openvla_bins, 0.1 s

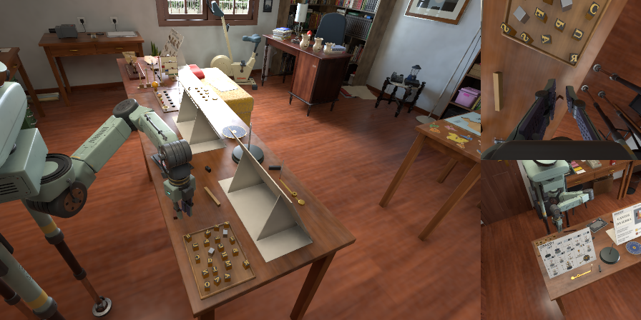R -193 176 848, -6 79 61, -67 42 -61, 18. Base. Camera 746, 6 -80 -60

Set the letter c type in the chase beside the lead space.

135 137 116 127 139 138 38 128 128 128
